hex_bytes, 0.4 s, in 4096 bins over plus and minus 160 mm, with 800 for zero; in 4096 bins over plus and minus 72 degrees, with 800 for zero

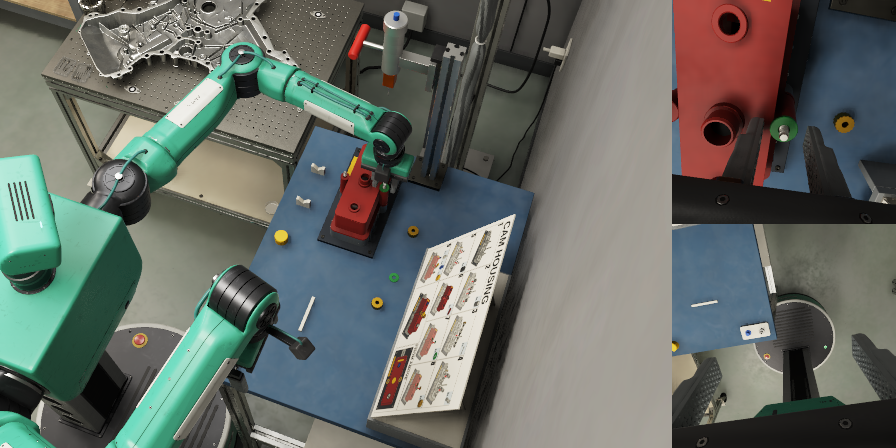R -117 1148 398, 0 100 0, -34 0 -94, 110. L 127 1542 947, 0 100 0, 93 0 -36, 34. Base. Camera 1672, 1 88 48, 100 -1 0

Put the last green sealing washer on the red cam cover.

7FF8038008008008000005D792E6F57E9858AA39DC800800800
